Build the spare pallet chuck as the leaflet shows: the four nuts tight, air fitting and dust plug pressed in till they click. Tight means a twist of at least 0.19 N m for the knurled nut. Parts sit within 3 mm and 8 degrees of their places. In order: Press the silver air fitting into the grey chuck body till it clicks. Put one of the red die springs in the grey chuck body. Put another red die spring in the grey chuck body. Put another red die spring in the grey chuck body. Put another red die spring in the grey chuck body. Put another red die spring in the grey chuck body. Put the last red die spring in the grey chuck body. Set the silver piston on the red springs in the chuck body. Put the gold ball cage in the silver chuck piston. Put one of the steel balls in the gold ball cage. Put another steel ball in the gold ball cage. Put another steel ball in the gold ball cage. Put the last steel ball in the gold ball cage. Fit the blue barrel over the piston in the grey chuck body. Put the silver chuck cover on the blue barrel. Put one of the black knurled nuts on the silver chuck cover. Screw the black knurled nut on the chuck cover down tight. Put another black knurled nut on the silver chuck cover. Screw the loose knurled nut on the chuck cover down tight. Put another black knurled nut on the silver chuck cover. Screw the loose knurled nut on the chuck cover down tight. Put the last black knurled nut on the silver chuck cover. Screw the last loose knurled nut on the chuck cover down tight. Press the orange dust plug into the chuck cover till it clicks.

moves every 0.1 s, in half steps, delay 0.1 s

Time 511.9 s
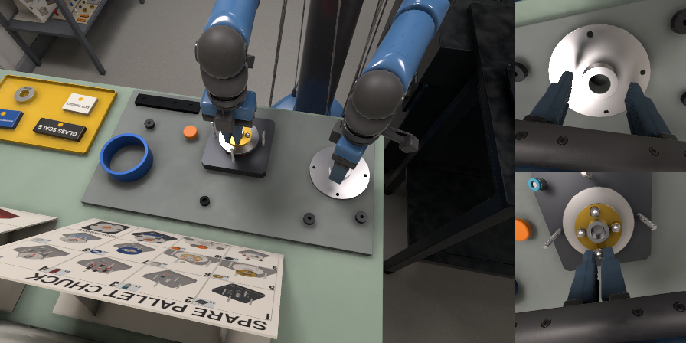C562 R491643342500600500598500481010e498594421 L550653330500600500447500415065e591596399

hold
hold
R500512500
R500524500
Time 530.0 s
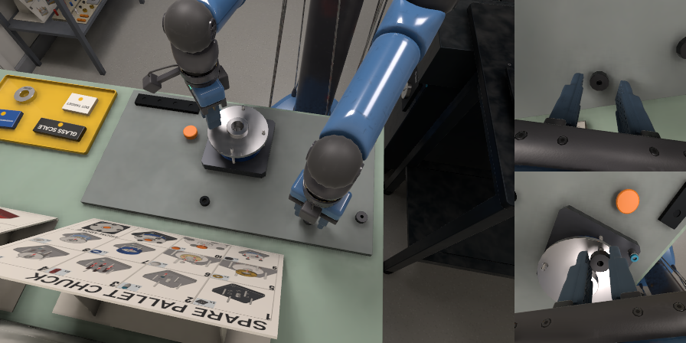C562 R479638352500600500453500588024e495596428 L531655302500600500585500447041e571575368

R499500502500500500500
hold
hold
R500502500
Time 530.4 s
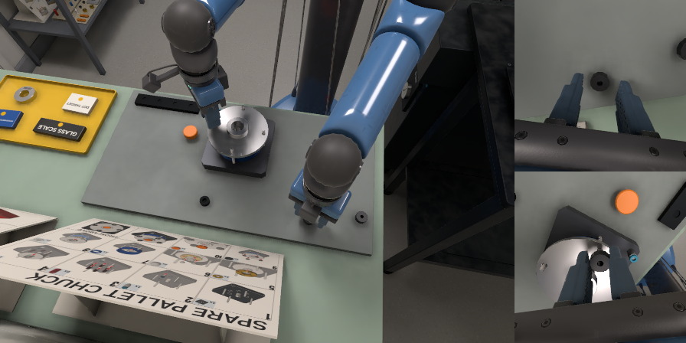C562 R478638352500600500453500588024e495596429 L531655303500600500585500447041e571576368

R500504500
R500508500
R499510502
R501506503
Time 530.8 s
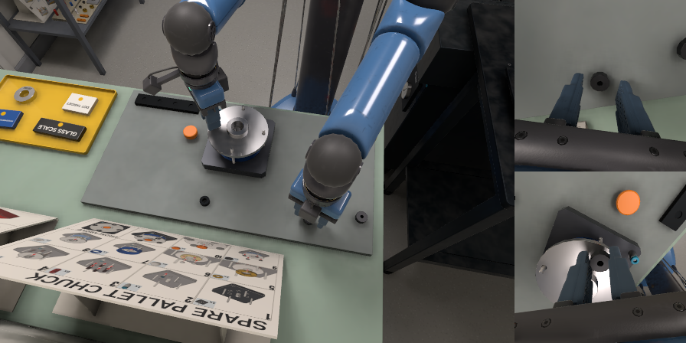C562 R478640352500600500453500588024e495596429 L531655303500600500585500447041e571576368

hold
hold
R500506500
R500510500500506500500
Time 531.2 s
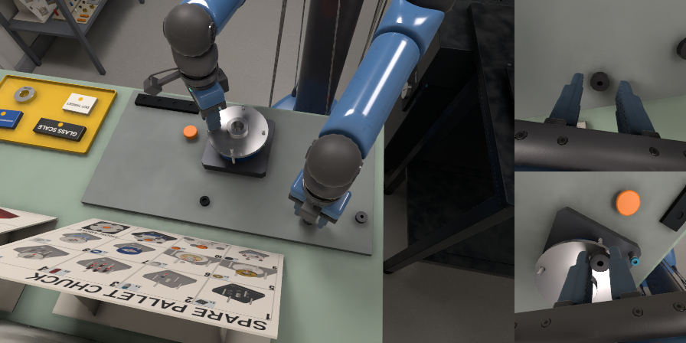C562 R478641352500600500453500588024e495596429 L531655303500600500585500447041e571576368

R500506500500544500500
R502502501500584500500
R502502501500600500500
R502502501500602500500
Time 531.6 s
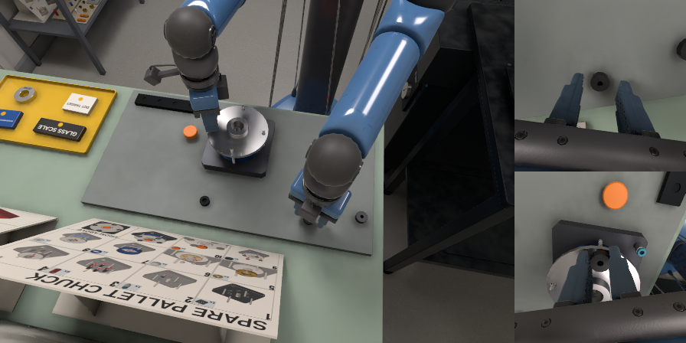C562 R478642352500600500494500600024e495596429 L531655303500600500585500447041e571576368

R502502501500604500500
R502502501500604500500
R502502501500604500500
R500502500500602500500
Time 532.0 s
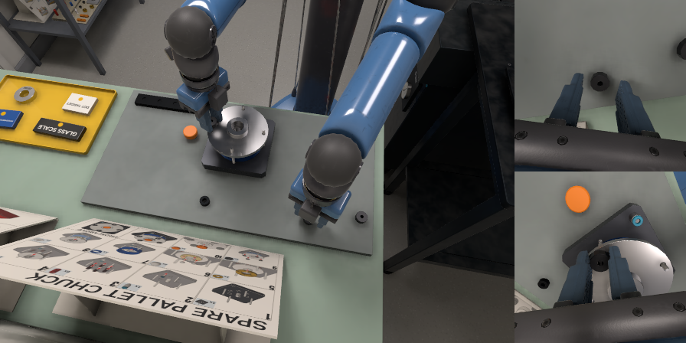C562 R478642352500600500567500574024e495596429 L531655303500600500585500447041e571576368

R500502500500602500500
R500502500500596500510
R500502500500560500508
R500502500500522500500
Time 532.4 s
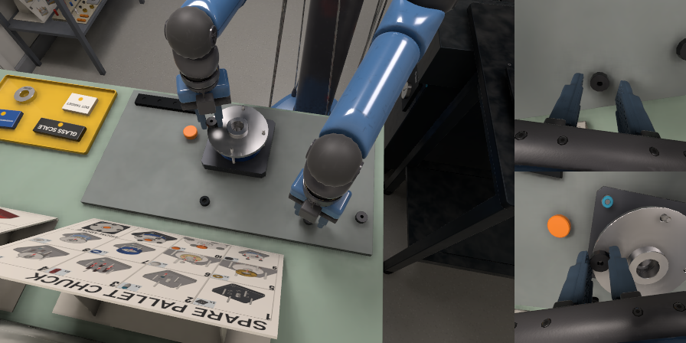C562 R478642352500600500599500512024e495596429 L531655303500600500585500447041e571576368

hold
hold
hold
hold
R497498505
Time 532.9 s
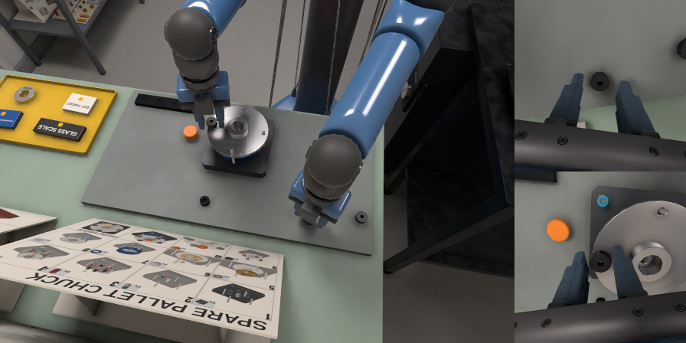C562 R478642352500600500600500508032e495596429 L531655303500600500585500447041e571576368

R493498508
R494498506
hold
hold
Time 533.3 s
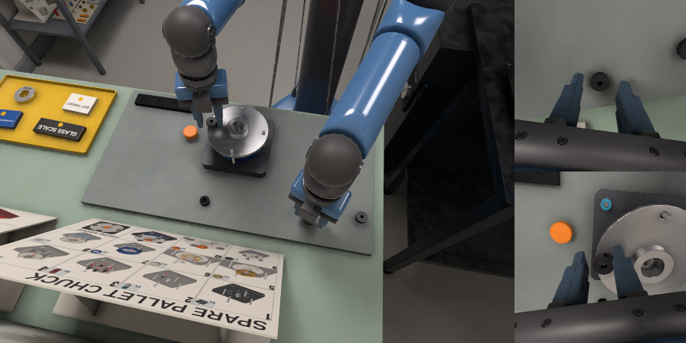C562 R477642353500600500600500508032e495596430 L531655303500600500585500447041e571576368

R496500495
R493500489
R493500480
R494500471
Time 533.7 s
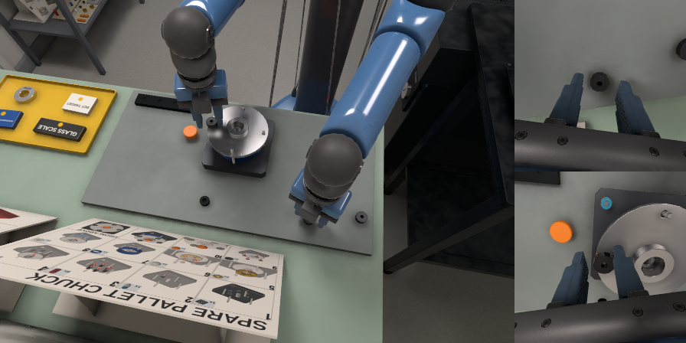C562 R477642352500600501600500508033e495596429 L531655303500600500585500447041e571576368

R489500471
R481498473
R472498484
R464498495
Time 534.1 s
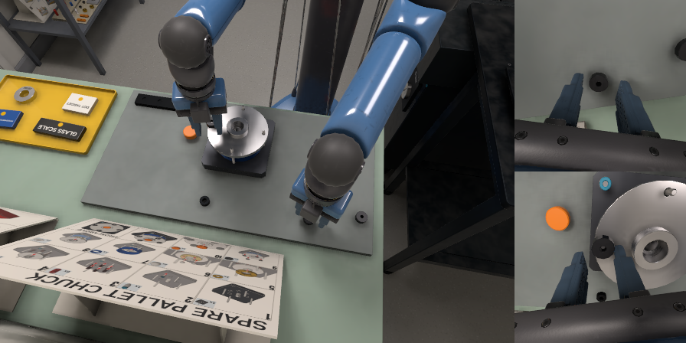C562 R477642347501600501600499508034e494594424 L531655303500600500585500447041e571576368

R468498512
R477498524
R488498532
R500498537
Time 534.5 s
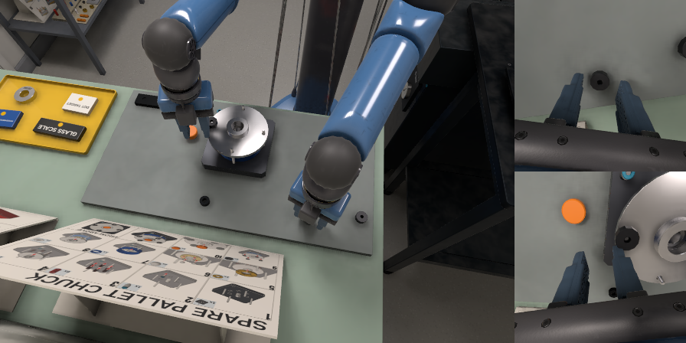C562 R470642347500600499600500507031e492594424 L530655302500600500585500447041e571576368

R502498536
R504500533
R511500529
R518500524
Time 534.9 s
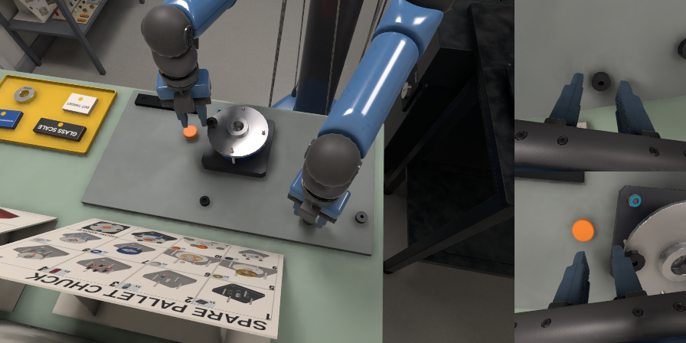C562 R469642353499600500600501507031e493596429 L530655303500600500585500447041e571576368

R528500516
R534500506
R533500491
R525500477
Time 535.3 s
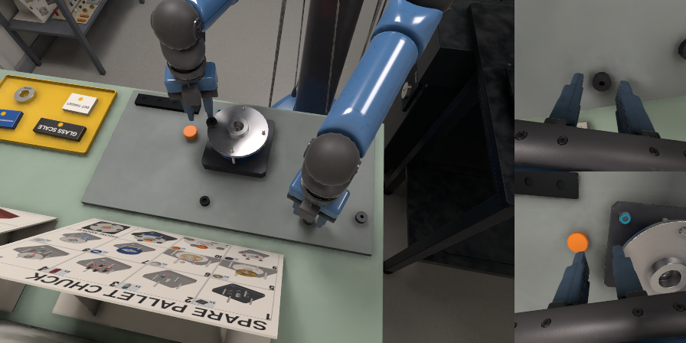C562 R472642358499600500600501507031e495597433 L530655303500600500585500447041e571576368

R516500465
R502500460
R498500464 L498502496
R496500467
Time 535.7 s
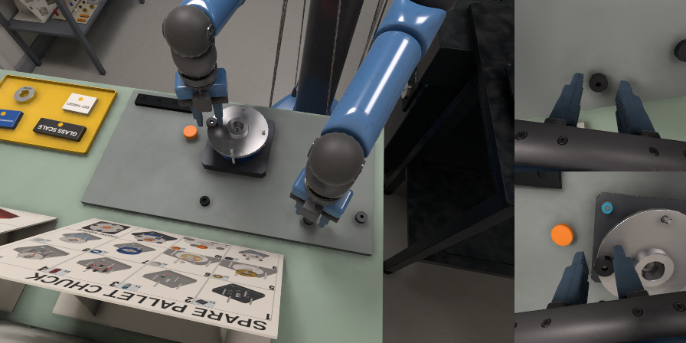C562 R477642353500600501600500508033e495596429 L531655303500600500585500447041e572576368

R491498472
R483498477
R471498483
R463498492
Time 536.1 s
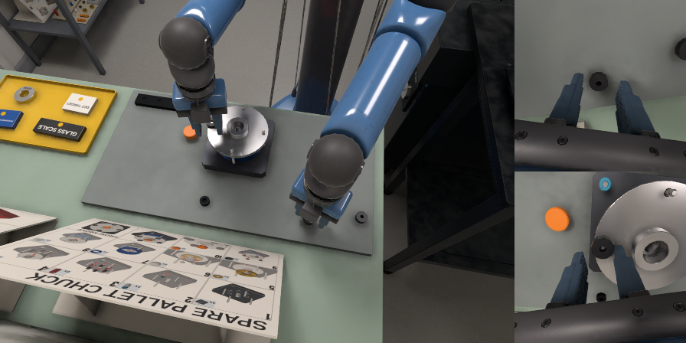C562 R477642347501600501600499508034e494594424 L531655303500600500585500447041e571576368

R464498510
R474498524
R487498534
R499498538
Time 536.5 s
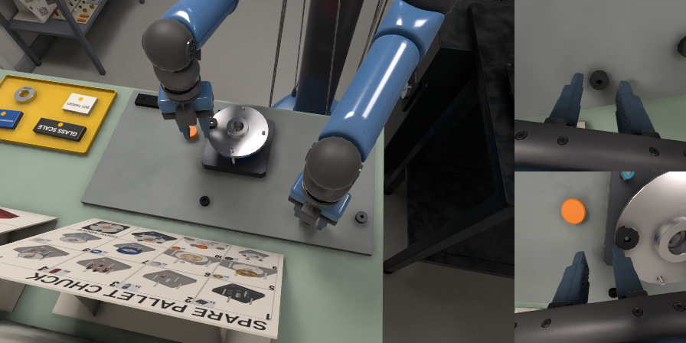C562 R471642346500600499600500507032e492594424 L531655302500600501585500447041e571576368

R503498534
R505500531
R510500527
R518500524
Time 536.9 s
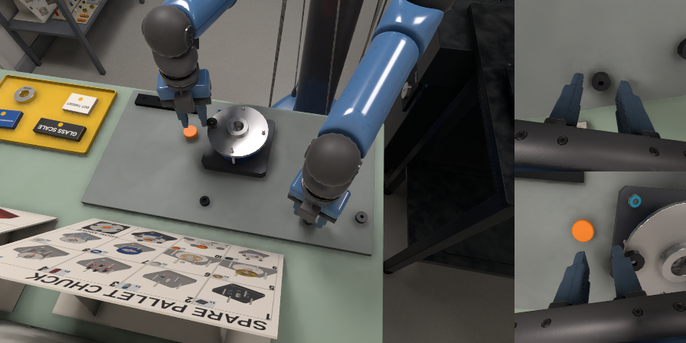C562 R469642354499600499600501507030e493596430 L530655303500600500585500447041e571575368

R528500516
R534500506
R531500490
R526500478
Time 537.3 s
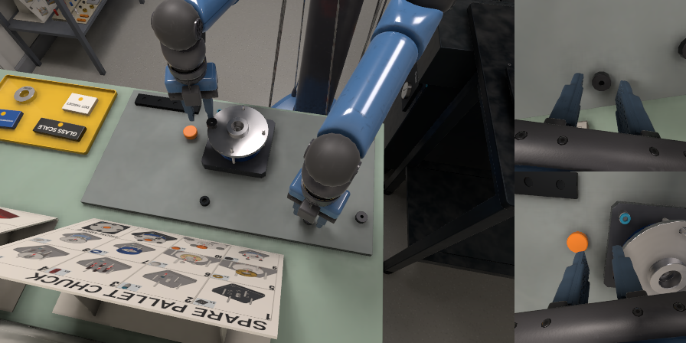C562 R473642358499600500600501507031e495597433 L530655303500600500585500447041e571575368

R523500465
R517500463
R510500478
hold
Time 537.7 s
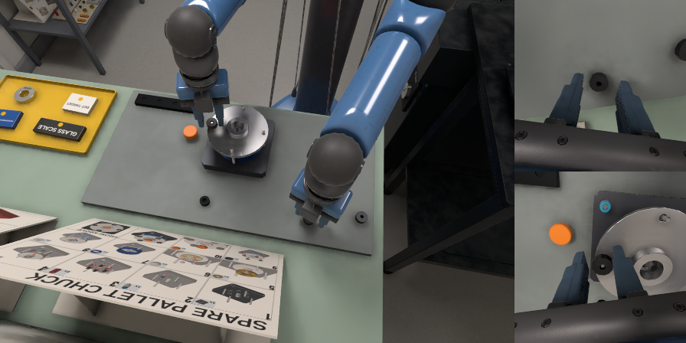C562 R478642354499600500600501508032e495596430 L531655303500600500585500447041e571576368

hold
hold
hold
hold
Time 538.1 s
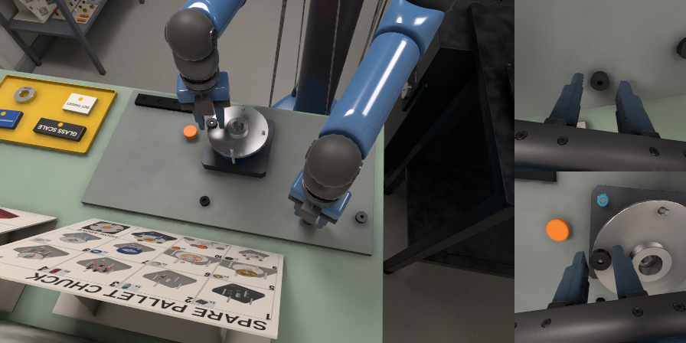C562 R478642352500600500600500508032e495596429 L531655303500600500585500447041e571575368

R501502498500452500500
R500502500500406500500
R499500502500392500500
R499498502500390500500
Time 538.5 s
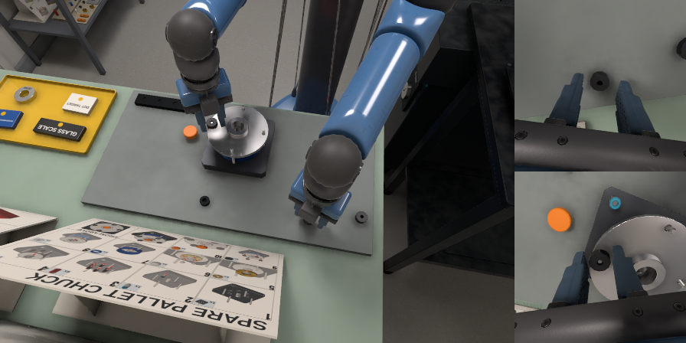C562 R479642352500600500595500533032e495596429 L531655302500600500585500447041e571575368

R500498500500392500500
R500498500500392500500
R500500500500390500500
R500500500500390500500
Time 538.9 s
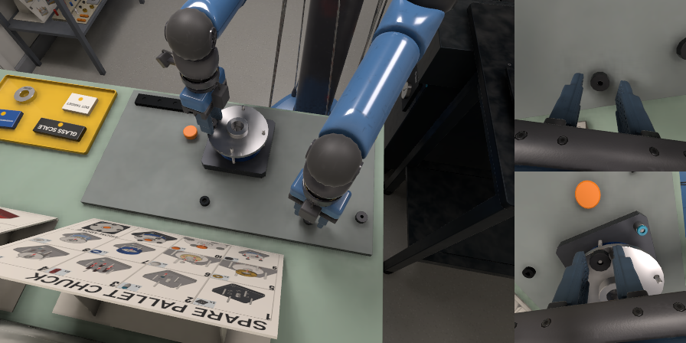C562 R478642352500600500539500592032e495596429 L531655303500600500585500447041e571575368

R500500500500390500500
R502500501500390500500
R502500501500392500500
R499500502500398500479
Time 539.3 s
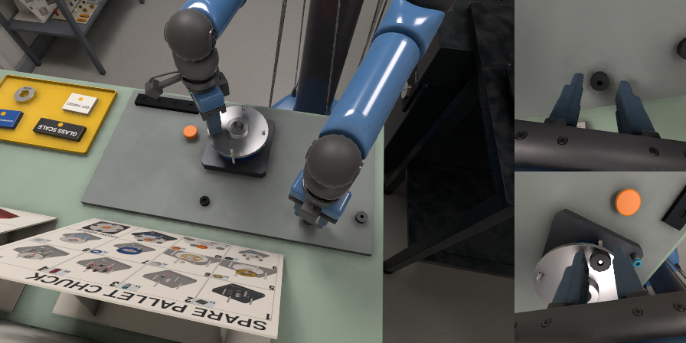C562 R478642352500600500447500585032e495596429 L531655303500600500585500447041e571575368

R500500500500438500500
R500500500500480500500
hold
hold
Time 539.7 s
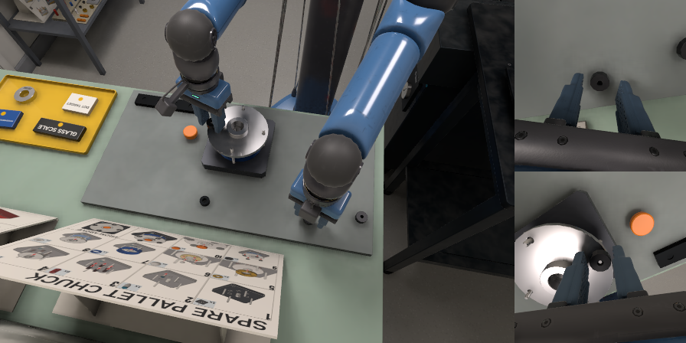C562 R478643352500600500414500550032e495596429 L531655303500600500585500447041e571575368

hold
hold
hold
R500498500500546500500
R500498500500590500500
